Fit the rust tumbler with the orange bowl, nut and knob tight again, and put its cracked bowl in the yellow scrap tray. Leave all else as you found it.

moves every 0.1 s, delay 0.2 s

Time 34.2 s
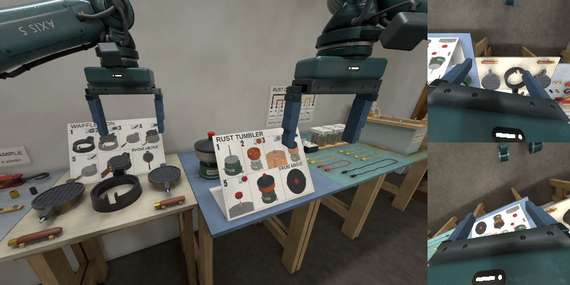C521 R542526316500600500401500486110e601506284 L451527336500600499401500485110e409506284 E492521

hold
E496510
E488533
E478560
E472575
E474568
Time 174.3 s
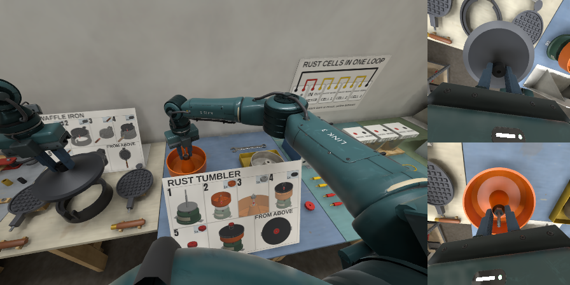C541 R467615358500600500569500573026e535548328 L390588322500600500596500528027e371521250 E484541

R500500500500448499500
R500500500500448499500
R500500500500447500500
R500500500500447500500
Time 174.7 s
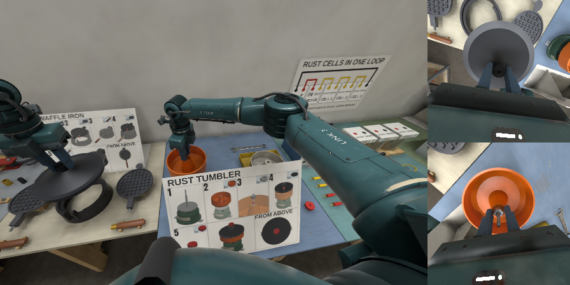C541 R467615358500600500496500600026e535548328 L390588322500600500596500528027e371521250 E484541

R500500500500447499500
R500500500500447499500
R500500500500447500500
R500500500499447500500
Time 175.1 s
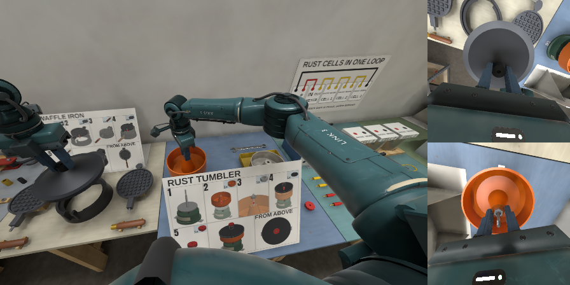C541 R467615358500600500432500573026e536548328 L390588322500600500596500528027e371521250 E484541

R500500500500447499500
R500499500500447499500
R500499500500447499500
R500500500500447500500
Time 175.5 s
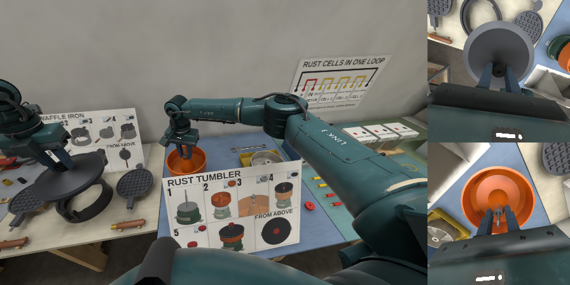C541 R467615358500600500400500492026e536548328 L390588322500600500596500528027e371521250 E484541

R500500500500448500500
R500500500500465500500
R500500500500487500500
hold
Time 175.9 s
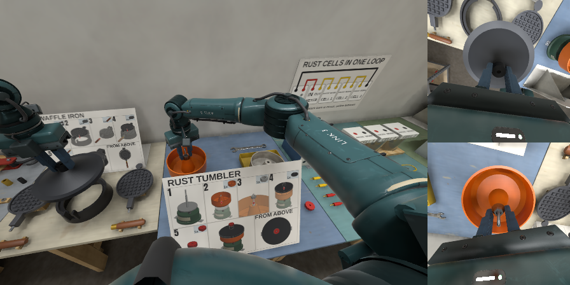C541 R467615358500600500422500437026e536548328 L390588322500600500596500528027e371521250 E484541

R500500500500500499500
hold
R500500500500500500500
R500500500500500500474
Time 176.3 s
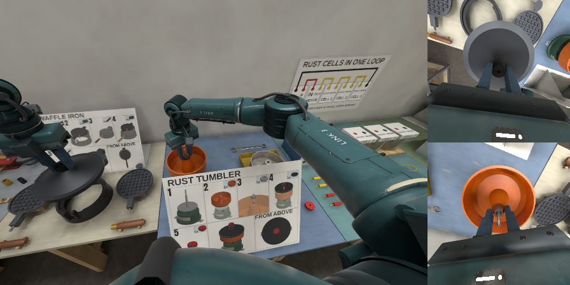C541 R467615358500600500424500436026e535548328 L390588322500600500596500528027e371521250 E484541

hold
hold
hold
R500500500500502500500
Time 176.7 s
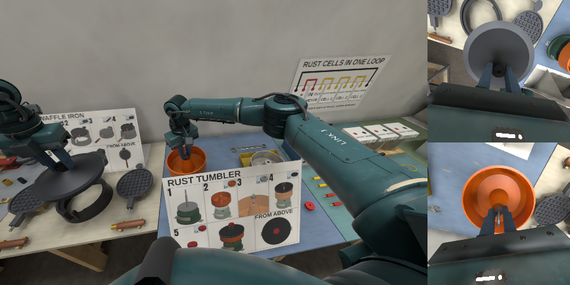C541 R467615358500600500424500435017e535548328 L390588322500600500596500528027e371521250 E484541

R500500500500518501500
R500500500500539501500
R500500500500550501500
R500500500500553500500
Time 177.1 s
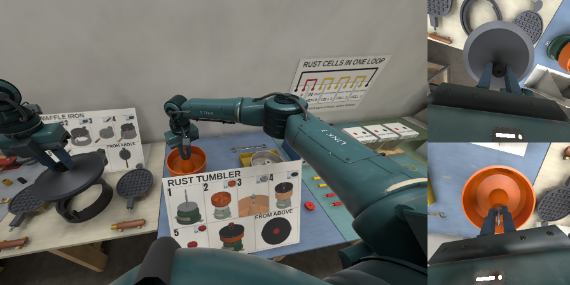C541 R467615358500600500408500460016e536548328 L390588322500600500596500528027e371521250 E484541

R500500500500553501500
R500500500500553501500
R500500500500553501500
R499500500500553501500
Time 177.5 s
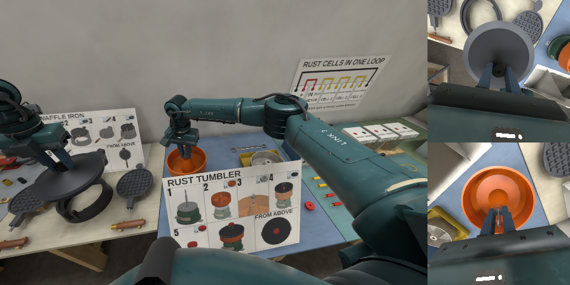C541 R468615358500600500412500548016e536549328 L390588322500600500596500528027e371521250 E484541

R499500500500553501500e500496500
R499500500501553501500
R499500500501553501500
R499500500501553501500
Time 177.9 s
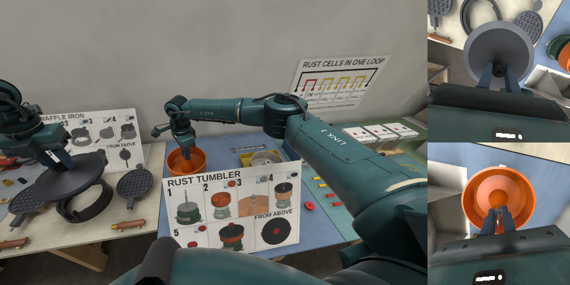C541 R468615358500600500473500596016e535548328 L390588322500600500596500528027e371521250 E484541

R499500501500553501500
R499500501500553501500
R499500501501553501500
R499500501501553501500
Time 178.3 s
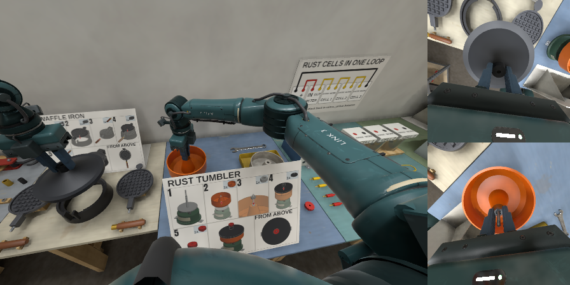C541 R468615358500600499542500591016e535548328 L390588322500600500596500528027e371521250 E484541

R499500501501553501500
R499500502501553501500
R499500502501553501500
R499500502501553500500
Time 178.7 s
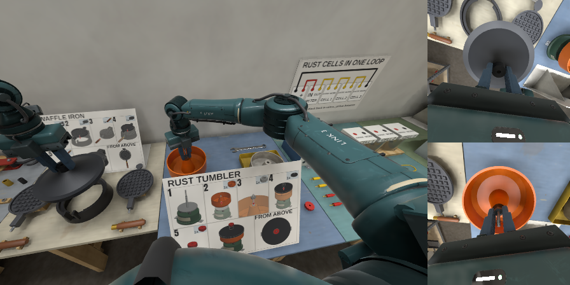C541 R467615358500600499594500533016e536549328 L390588322500600500596500528027e371521250 E484541

R500500502501553500500
R500500502501553501500
R500500502501553501500
R500500502501553501500
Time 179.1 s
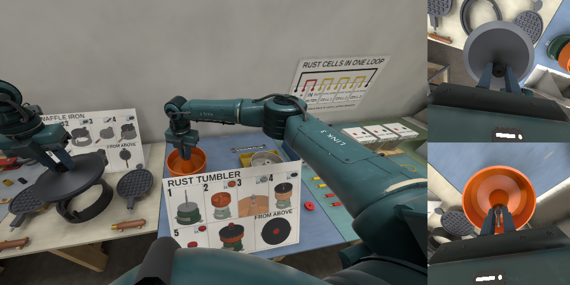C541 R467616358500600499584500446016e535549328 L390588322500600500596500528027e371521250 E484541

R500500502501553500500
R500500501501552500500
R501500501501535501500e502496501
R501500501500514500500
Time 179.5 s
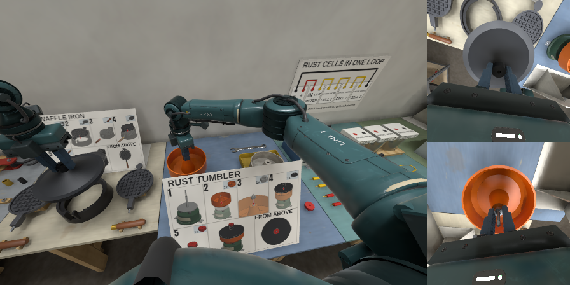C541 R467616358500600500523500403016e535549328 L390588322500600500596500528027e371521250 E484541

R501500501500503500500
hold
R501500501500500500515
R501500501500500500510
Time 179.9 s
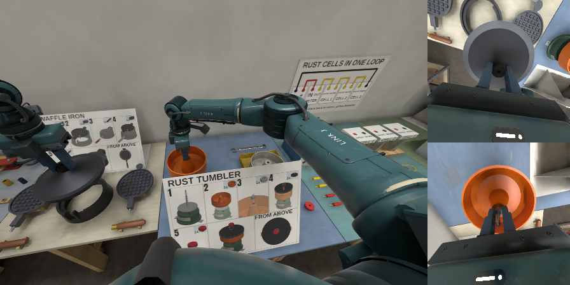C541 R467616358500600500517500402016e535548328 L390588322500600500596500528027e371521250 E484541

hold
hold
R500500499500498500500
R500500500500481500500
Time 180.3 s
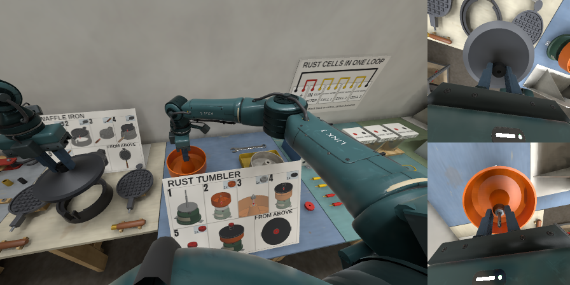C541 R467616359500600500517500401026e535548328 L390588322500600500596500528027e371521250 E484541

R500500500500461500500
R500500500500450500500
R500500500500447499500
R500500500500447499500
